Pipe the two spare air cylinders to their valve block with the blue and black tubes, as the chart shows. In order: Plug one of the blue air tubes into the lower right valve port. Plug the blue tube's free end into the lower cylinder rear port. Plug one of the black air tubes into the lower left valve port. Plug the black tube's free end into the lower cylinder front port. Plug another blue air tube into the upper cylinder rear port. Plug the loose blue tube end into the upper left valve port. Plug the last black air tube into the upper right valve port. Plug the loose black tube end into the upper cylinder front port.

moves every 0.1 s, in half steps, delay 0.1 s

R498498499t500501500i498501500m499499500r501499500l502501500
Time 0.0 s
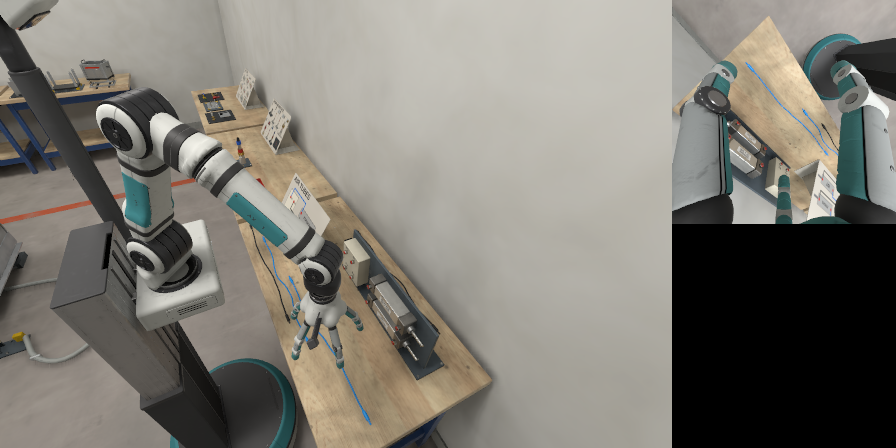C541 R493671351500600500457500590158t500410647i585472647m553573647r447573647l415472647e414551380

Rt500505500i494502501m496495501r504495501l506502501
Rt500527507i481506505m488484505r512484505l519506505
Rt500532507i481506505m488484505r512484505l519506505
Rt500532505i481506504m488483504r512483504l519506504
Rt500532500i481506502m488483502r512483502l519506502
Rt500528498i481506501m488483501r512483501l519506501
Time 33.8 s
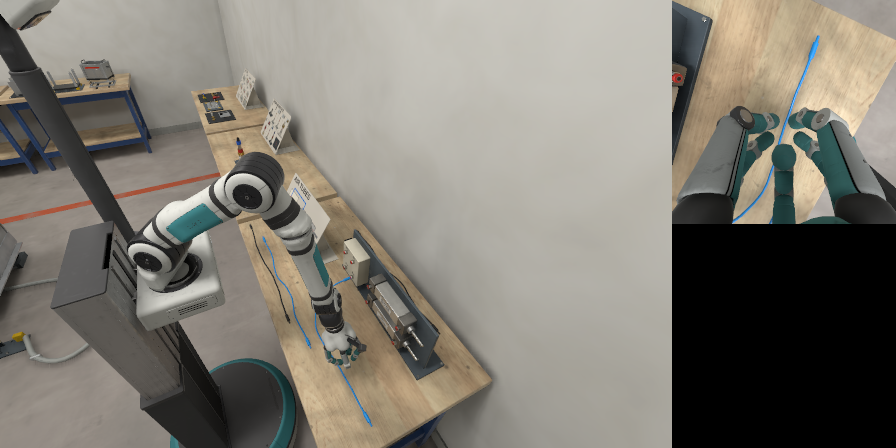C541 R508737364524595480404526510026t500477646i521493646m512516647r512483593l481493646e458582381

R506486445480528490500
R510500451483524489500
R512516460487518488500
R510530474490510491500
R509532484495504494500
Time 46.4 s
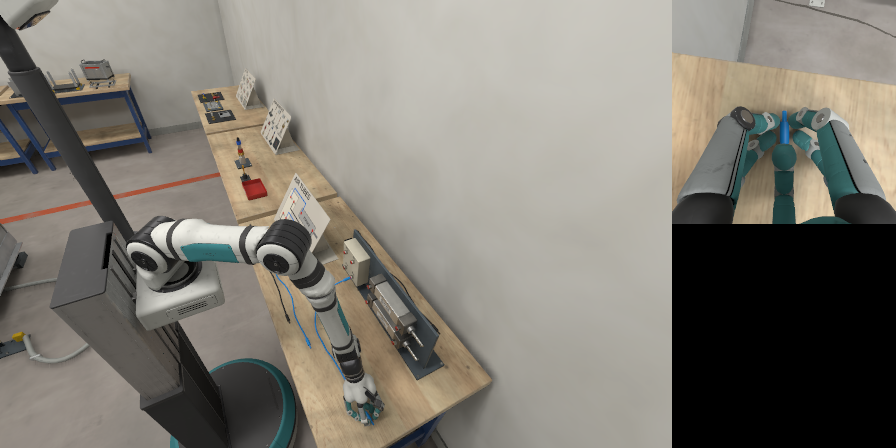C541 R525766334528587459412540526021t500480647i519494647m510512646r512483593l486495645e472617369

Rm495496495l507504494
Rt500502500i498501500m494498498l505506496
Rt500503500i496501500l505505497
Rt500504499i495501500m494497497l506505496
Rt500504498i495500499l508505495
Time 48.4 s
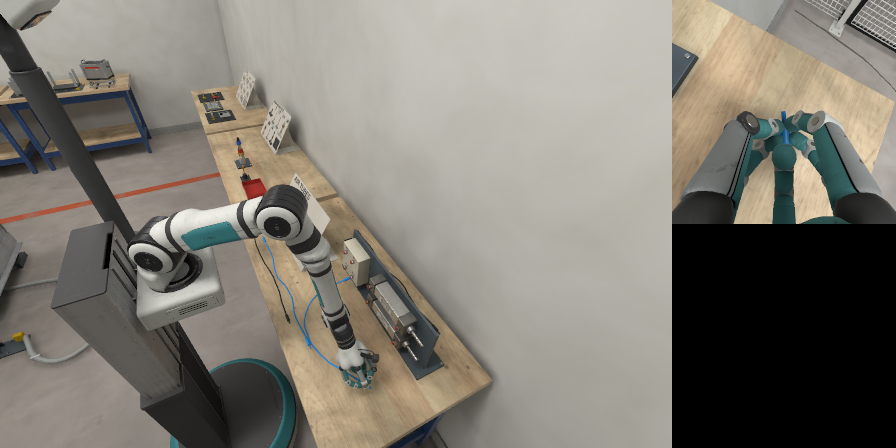C541 R522752355537584459407535489016t500486644i515493645m509510644r512483593l491497641e470602382

R484478575496464501500t500497503i500502502
R482476574496464501500t500496504i499504502m491492493
R482478574498462501500t500495504i497506501m490491492
R482482574499462504500t500498501l511505492
R482484574499462504500t500501499m490490491
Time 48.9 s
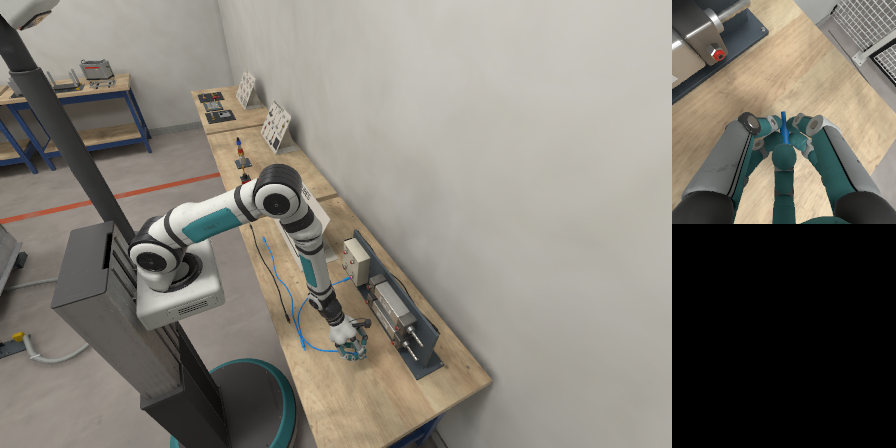C541 R518746376548582470416533457019t500482649i515497648m508510644r512483593l491497641e467596393

R480484573499462502500i498499498
R481482572501462502500
R482480570503464505500
R483476570503464505500
R482476570501462504500
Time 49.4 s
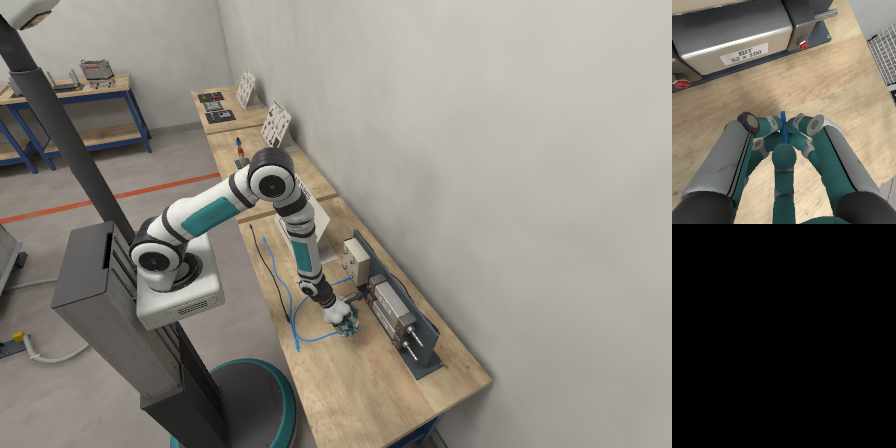C541 R514741398553584489437530429018t500483647i516497647m508510643r512483593l491497641e462588402

R480478569501462504500
R484486568501462504500
R491498566501464504500
R505526554501474502500
R520550537501486502500
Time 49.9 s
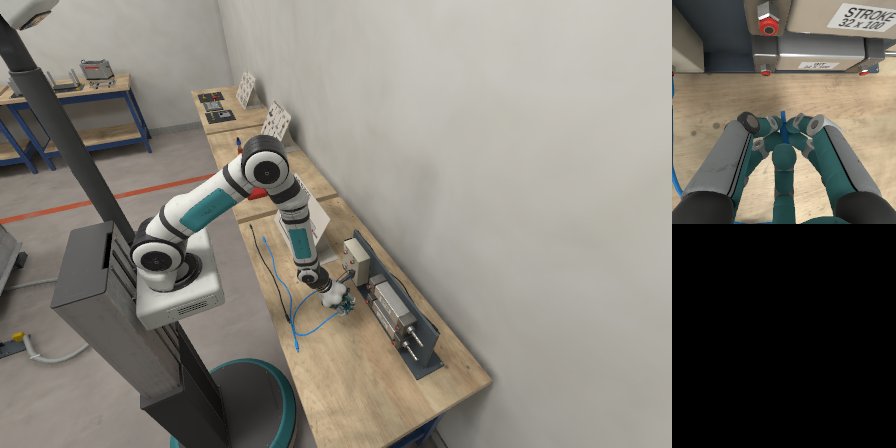C541 R511739415551586504460528413018t500483647i516497647m508510643r512483593l491497641e459585407

R526554524
R521542513
R510522503
hold
hold
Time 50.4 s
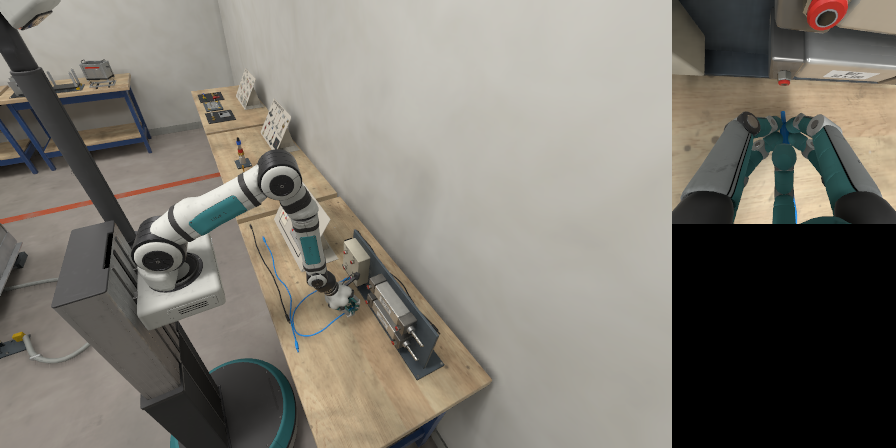C541 R515750420550587506463528411018t500483647i516497647m508510643r512483593l491497641e464596411

hold
hold
hold
R501498498
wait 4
R500498500
R509496505501502496500
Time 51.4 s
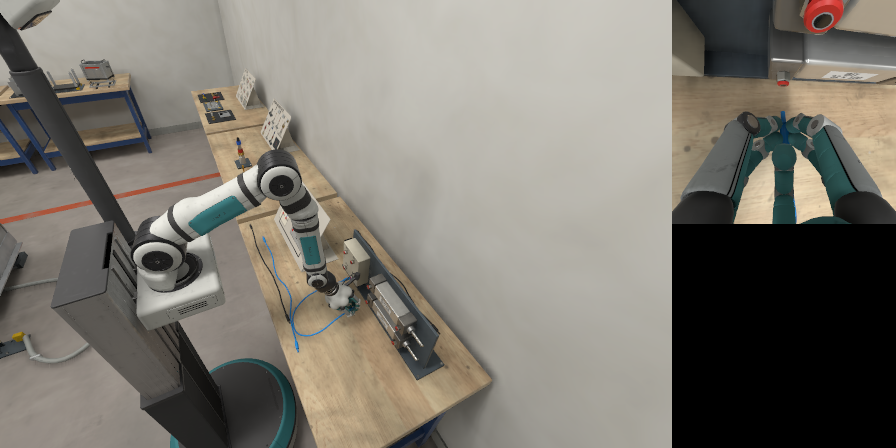C541 R516750420550586506463528412018t500483647i515497647m509510643r512483593l491497641e464596410

R518494510504508493500
R521494513505510491500
R519496512504510493500
R516496509
R513496506501502498500
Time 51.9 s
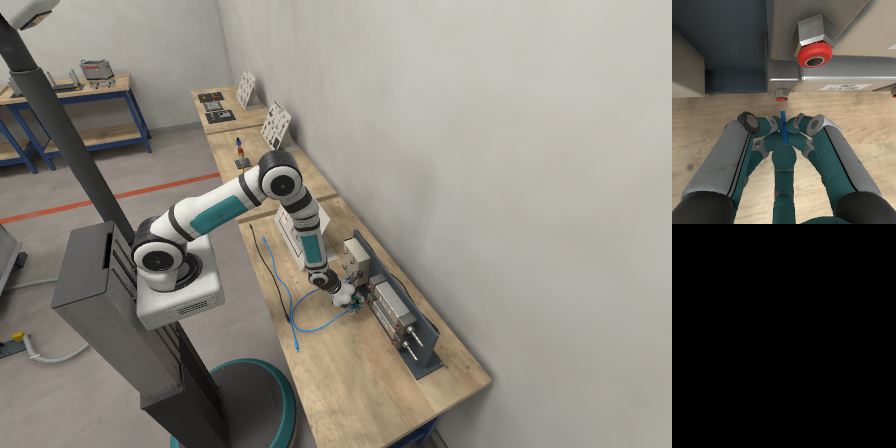C541 R521749423555583505459533415018t500483647i516497647m508510643r512483593l491497641e464598413

R511498505
R510500503
R506498502
hold
Rt500502499i500497500
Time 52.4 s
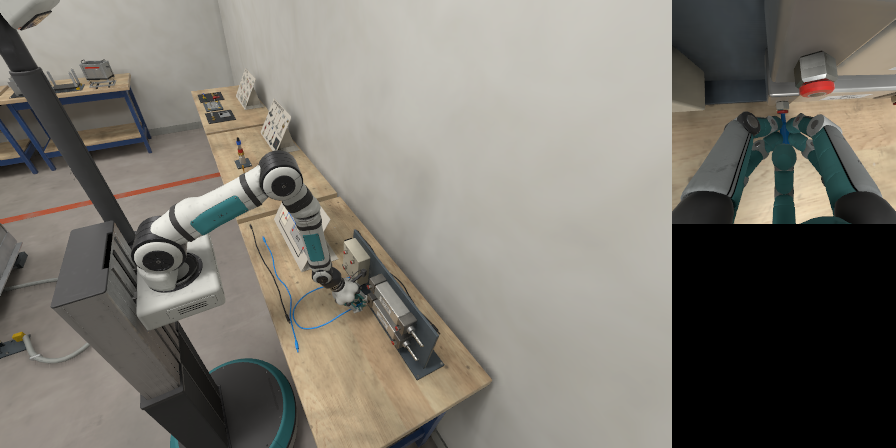C541 R523749424555583505458533415018t500483647i515497647m508510643r512483593l491497641e464598413

R501498498t500501499i500495500
Ri500494499
Rt500501499i500495499
Rt500502499
Rt500503498i500501500
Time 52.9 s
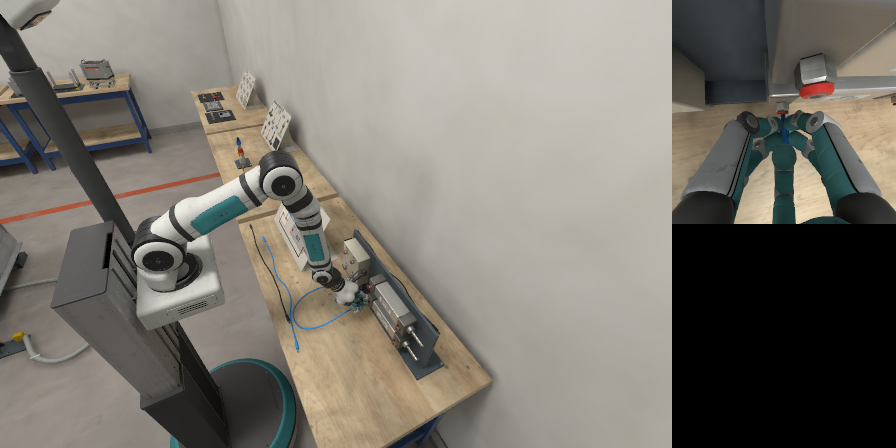C541 R523749424555583505458533415017t500484646i515492646m508510643r512483593l491497641e464598413

hold
R502498501
R504496501
R508496502
hold
R506498502
